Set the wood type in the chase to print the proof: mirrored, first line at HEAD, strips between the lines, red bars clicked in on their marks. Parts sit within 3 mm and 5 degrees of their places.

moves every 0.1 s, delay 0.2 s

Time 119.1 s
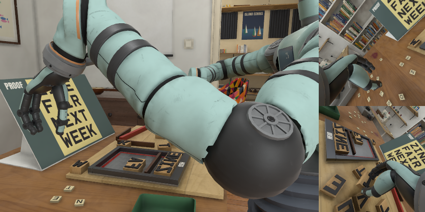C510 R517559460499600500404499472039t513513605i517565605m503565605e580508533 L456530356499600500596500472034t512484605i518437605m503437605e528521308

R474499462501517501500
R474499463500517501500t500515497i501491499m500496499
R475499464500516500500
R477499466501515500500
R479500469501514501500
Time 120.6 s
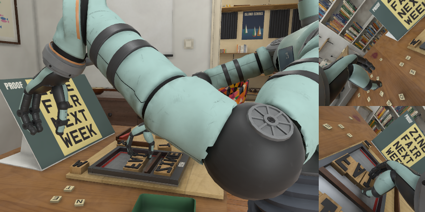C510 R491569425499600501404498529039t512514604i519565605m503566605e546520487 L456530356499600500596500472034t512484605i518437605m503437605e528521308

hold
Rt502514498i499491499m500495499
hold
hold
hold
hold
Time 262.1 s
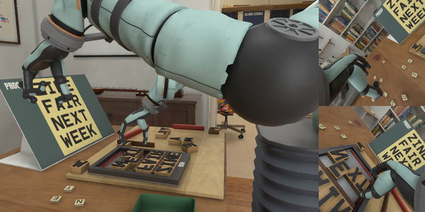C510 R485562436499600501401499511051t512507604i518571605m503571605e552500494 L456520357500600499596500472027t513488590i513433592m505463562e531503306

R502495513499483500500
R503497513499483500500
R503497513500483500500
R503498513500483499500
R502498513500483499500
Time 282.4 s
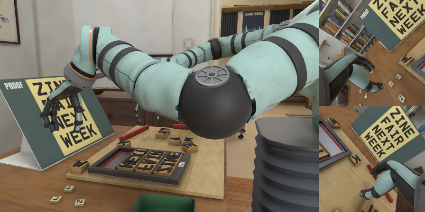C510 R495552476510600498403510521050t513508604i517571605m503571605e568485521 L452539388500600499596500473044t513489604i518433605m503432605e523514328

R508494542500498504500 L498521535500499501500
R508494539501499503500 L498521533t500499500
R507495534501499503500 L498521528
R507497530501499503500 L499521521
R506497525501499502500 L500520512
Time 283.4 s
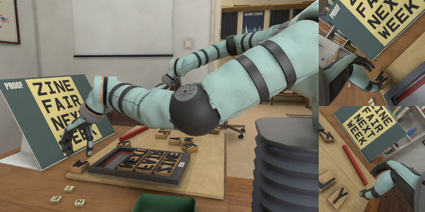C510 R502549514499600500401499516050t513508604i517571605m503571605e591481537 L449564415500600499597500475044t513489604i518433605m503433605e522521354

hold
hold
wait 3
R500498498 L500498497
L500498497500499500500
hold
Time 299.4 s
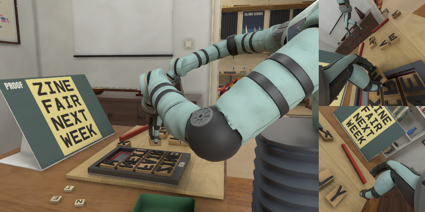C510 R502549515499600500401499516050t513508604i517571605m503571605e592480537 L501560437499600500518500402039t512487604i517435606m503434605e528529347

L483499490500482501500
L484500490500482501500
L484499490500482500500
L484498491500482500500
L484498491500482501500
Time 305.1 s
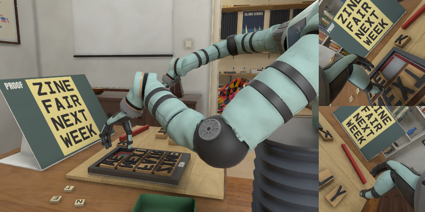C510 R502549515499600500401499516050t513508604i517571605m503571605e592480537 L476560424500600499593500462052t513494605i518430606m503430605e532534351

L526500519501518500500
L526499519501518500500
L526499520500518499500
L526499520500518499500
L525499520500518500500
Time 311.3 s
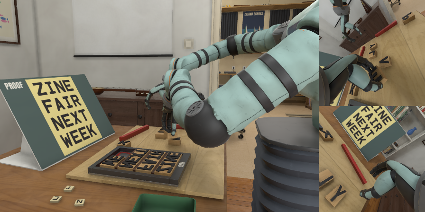C510 R502549515499600500401499516050t513508604i517571605m503571605e592480537 L514560456500600500535500406039t513487605i518436605m504435605e529529363

L476499481500482501500
L476499482500482500500
L476498482500483500500
L476497482500483501500
L475497481500483501500
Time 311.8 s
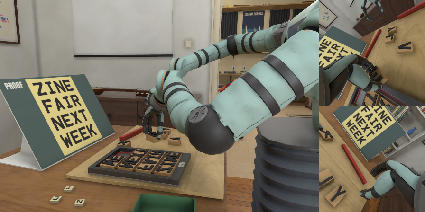C510 R502549515499600500401499516050t513508604i517571605m503571605e592480537 L500560447500600500564500423039t513487605i518436605m504435605e529530357

L476499481499483501500
L477499482500483500500
L477498482500483500500
L477499482500483501500
L478501484500484501500
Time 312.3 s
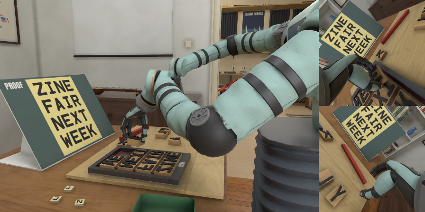C510 R502549515499600500401499516050t513508604i517571605m503571605e592480537 L486560437500600500586500448039t513487605i518436605m504435605e529530355

L483505487499486501500
L491510492499489501500
L496512496500493500500
L499510499
L501506499
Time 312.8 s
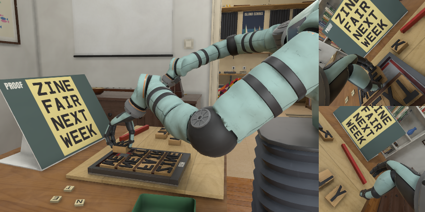C510 R502549515499600500401499516050t513508604i517571605m503571605e592480537 L476564430500600499596500472039t513487605i518436605m504435605e530531356

L502503498500500501500
L502501497
L502499496
hold
hold
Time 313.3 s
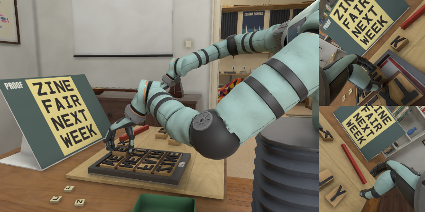C510 R502549515499600500401499516050t513508604i517571605m503571605e592480537 L476567430499600499596500474039t513487605i518436605m504435605e531532356

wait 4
Lt501492499i499505499m500502500
Lt500499500i500501500m500501500
Lt500501500i500499500m500499500
Lt500502500i500498500m500498500
Lt500502500i500498500m500497500
Lt500503500i500497500m500497500
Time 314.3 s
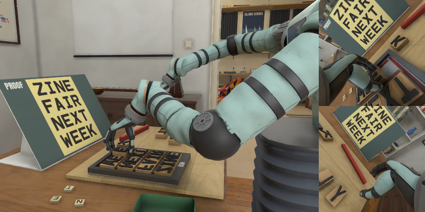C510 R502549515499600500401499516050t513508604i517571605m503571605e592480537 L476567429499600499596500473042t513489605i518435605m504434605e531532356

Li500497500
Li500497500m500498500
hold
hold
hold
hold
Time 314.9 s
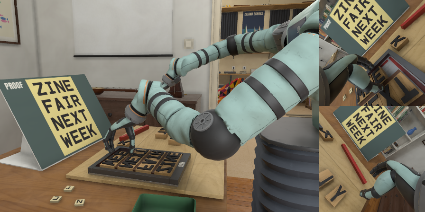C510 R502549515499600500401499516050t513508604i517571605m503571605e592480537 L476567429499600499596500473049t513492605i518430605m504430605e531532356

L499490500
L498481500t500499500
L498474495
L497470487
L493473474
L490479463
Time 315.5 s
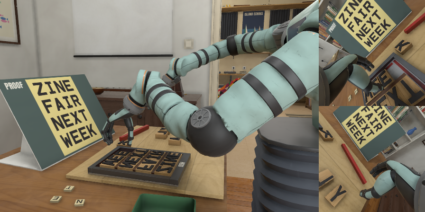C510 R502549515499600500401499516050t513508604i517571605m503571605e592480537 L475558428499600499596500473049t513491605i518430605m504430605e530531356

L489483458e496493469
R500498497 L489484458
R498499492 L490484459
R495500485501501501500 L491485458500501500500
R491501478501502501500 L490484458
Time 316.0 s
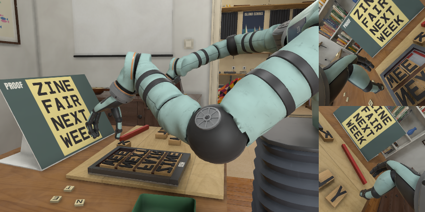C510 R502549514499600500401499516050t513508604i517571605m503571605e591480537 L469548408499600499596501473048t513491605i518430605m504430605e528528342

R488502473500503500500 L489484458
R484502467500503500500 L489483458
R481501463500503500500e469507481 L490482459
R481501462500503500500 L491483461
R483501462500504500500 L491484462
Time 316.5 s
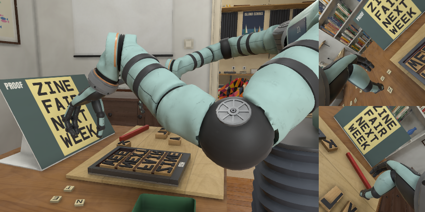C510 R494551500499600500402499520050t513508604i517571605m503571605e582484532 L463540385499600499596501472048t513491605i518430605m504430605e530523325

R483502463500504501500 L492486466
R481503464500503501500 L493487471
R482503464500503500500 L495489475
R483502463500503500500 L496491479
R484502465500503501500 L497492483500501500500
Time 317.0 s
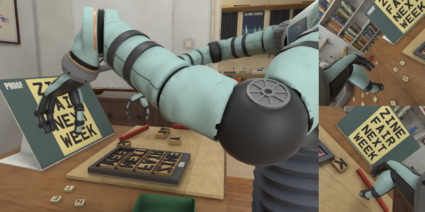C510 R483553479499600500404499527050t513508604i517571605m503571605e566489519 L458532366499600499596501472048t513491605i518430605m504430605e532516314

R485503468500503501500e479505469 L499493487
R487506473500503501500 L500495494
R490510480501503501500 L501497499
R494515489
R499517497
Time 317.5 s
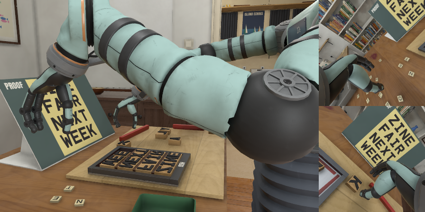C510 R474556462499600501405499533050t513508604i517571605m503571605e554493502 L457530359499600500596501472048t513491605i518430605m504430605e533514310

R501514501
R502511500
R502505501
hold
hold
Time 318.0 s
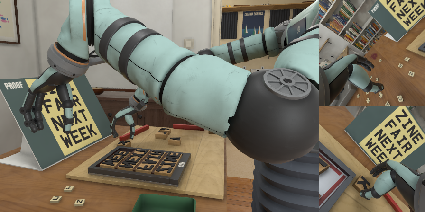C510 R473565460499600501406499533050t513508604i517571605m503571605e553498497 L457530359499600500596501472048t513491605i518430605m504430605e533514310

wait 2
R501499500
hold
L501498502
hold
L502498501
hold
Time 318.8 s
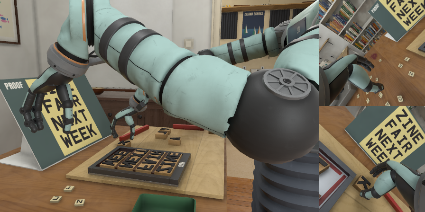C510 R473565460499600501406498533050t513508604i517571605m503571605e553499497 L457530359499600500596501472048t513491605i518430605m504430605e533514310

hold
R502506501
R503513501499501500500
R502513501
R501510500
hold
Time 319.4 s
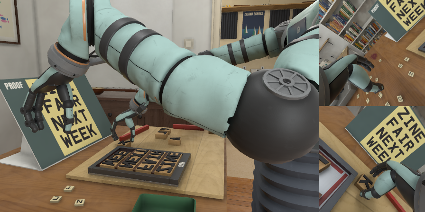C510 R473568460499600501406499534050t513508604i517571605m503571605e553500496 L457530359499600500596501472048t513491605i518430605m504430605e533514310

R502500501
hold
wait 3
R502498501
R502498502
hold
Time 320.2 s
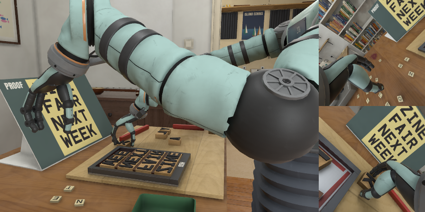C510 R473571460499600500406499534050t513508604i517571605m503571605e553502495 L457530359499600500596501472048t513491605i518430605m504430605e533514310

hold
hold
Rt500506500i500494500m500494500
Rt500511500i500489500m500489500
Rt500504500i500497500m500499500
Ri500499500m500499500
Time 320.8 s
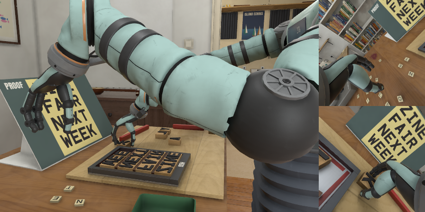C510 R473571460499600500406499534046t513510605i517568605m504568605e553502495 L457530359499600500596501472048t513491605i518430605m504430605e533514310

Rt500503500i500496500m500496500
Ri500495500m500495500
Rm500495500
Ri500499500m500500499
Rt500508498i500496499m500498499
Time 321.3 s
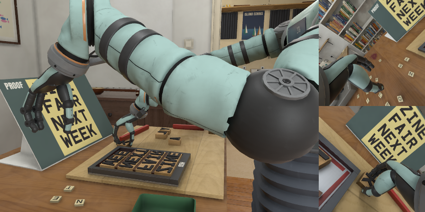C510 R473571460499600500406499534034t513516605i517562605m503562605e553502495 L457530359499600500596501472048t513491605i518430605m504430605e533514310

Rt501513498i500493499m500497499
Rt501513497i500492498m500496499
Rt501513497i500491498m500494499
Rt501513497i500490498
hold
hold
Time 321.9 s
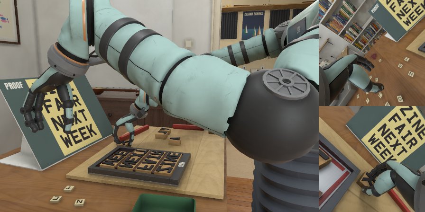C510 R473571460499600500406499534031t513517604i518561605m503562605e553502495 L457530359499600500596501472048t513491605i518430605m504430605e533514310

R501491500
R501483500500499500500
R502482501500493500500e499488507
R502484500500487500500
R502486500500484500500
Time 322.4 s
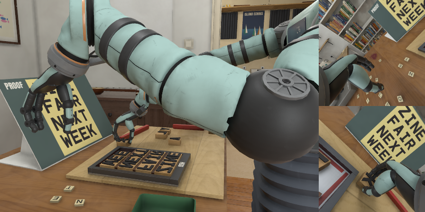C510 R473568460499600501406499534031t513517604i518561605m503561605e553501496 L457530359499600500596501472048t513491605i518430605m504430605e533514310

R501487500500482500500
R501488497500482500500
R502489495500482500500
R503491492499482500500
R503494490499483500500
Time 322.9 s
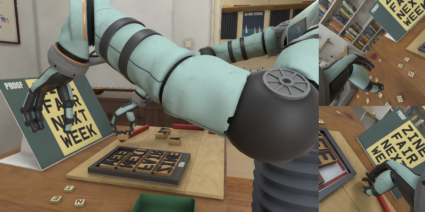C510 R474561459499600501400499504031t513517604i518561605m503561605e555495502 L457530359499600500596501472048t513491605i518430605m504430605e533514310

R503497489500483500500
R503498489500482500500
R503498490499482500500
R504499490499482500500e498501496
R504499490500483500500
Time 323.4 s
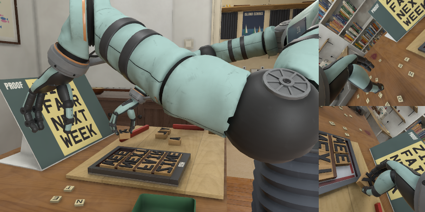C510 R475559453498600500405499470031t513517604i518561605m503561605e555494503 L457530359499600500596501472048t513491605i518430605m504430605e533514310

R504498491500483500500
R505498490500482500500
R504498490500482500500
R504498491500482500500
R504499490500482500500
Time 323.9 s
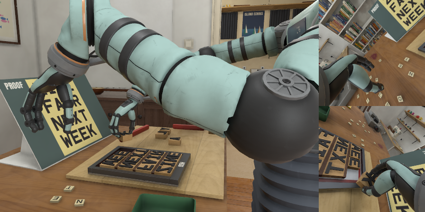C510 R476559448499600499421499439031t513517604i518561605m503561605e554496501 L457530359499600500596501472048t513491605i518430605m504430605e533514310

R504500490499482500500
R504500490500483500500
R504502491500483501500
R503505492500482501500
R503507495500483500500
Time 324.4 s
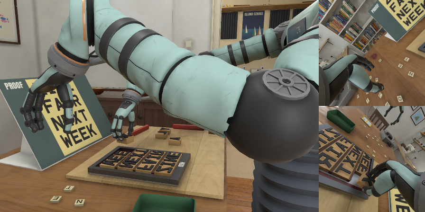C510 R478559442500600499446499416031t513517604i518561605m503561605e552501494 L457530359499600500596501472048t513491605i518430605m504430605e533514310

R503509498501486500500
R502509499501492500500
R502507500
R502503501
R502500501
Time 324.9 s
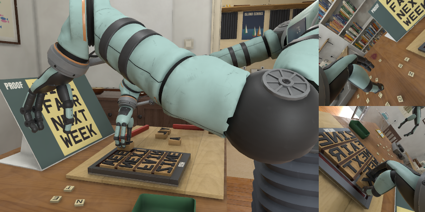C510 R479565439500600499471499404031t513517604i518561605m503561605e550505483 L457530359499600500596501472048t513491605i518430605m504430605e533514310

R503499501
R503499500
hold
hold
R502498501
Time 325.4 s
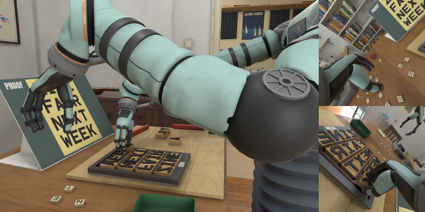C510 R479566439500600499471499404031t513517604i518561605m503561605e550506482 L457530359499600500596501472048t513491605i518430605m504430605e533514310

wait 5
R503498500
hold
hold
hold
R502498499
R502498498
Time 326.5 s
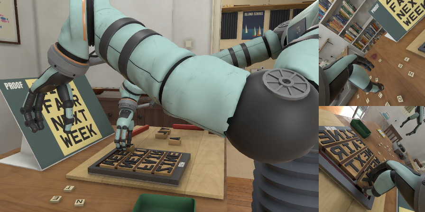C510 R479566439500600499471499404031t513517604i518561605m503561605e550506483 L457530359499600500596501472048t513491605i518430605m504430605e533514310

R502498497
R502498497
R502499498
R502499499
hold
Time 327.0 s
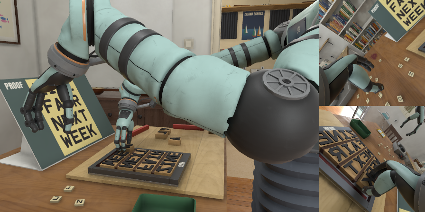C510 R479566438500600499471499404031t513517604i518561605m503561605e550506482 L457530359499600500596501472048t513491605i518430605m504430605e533514310

hold
hold
hold
R502498500
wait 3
R503498500
R504498500
hold
hold
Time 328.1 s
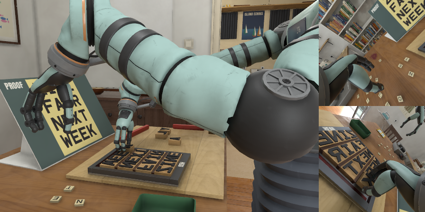C510 R479566437500600499471499404031t513517604i518560605m503561605e550506482 L457530359499600500596501472048t513491605i518430605m504430605e533514310

Rt501511498i499494499m501497499
Rt500504500i500498500m500499500
Rt500499500i500501500m500501500
Rt500499500m500501500
Rt500498500i500502500m500502500
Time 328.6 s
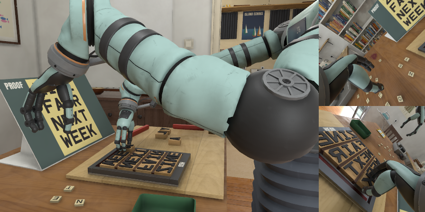C510 R479566437500600499471499404032t513516605i517561605m504561605e550506482 L457530359499600500596501472048t513491605i518430605m504430605e533514310

Rt500498500i500503500m500503500
Rt500497500i500504500m500505500
Ri500503500m500506500
Rt500499500
Rm500504501
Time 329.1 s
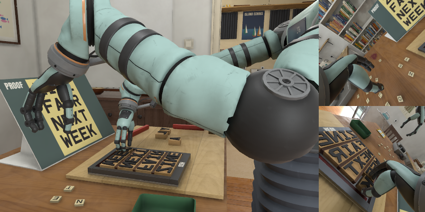C510 R479566437500600499471499404039t513513605i518565605m504563604e550506482 L457530359499600500596501472048t513491605i518430605m504430605e533514310

hold
hold
R502490501m499502501
R503482503
R510482513499499500500m500499500e504491523
R518486524i500501500
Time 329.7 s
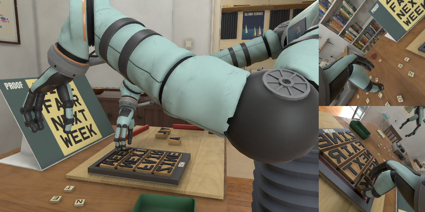C510 R479564438500600499471499404042t513512605i518565605m503568606e550505483 L457530359499600500596501472048t513491605i518430605m504430605e533514310

R524492533500499500500
R527497537
R528499538499499499500
R528499538
R528499538500499499500
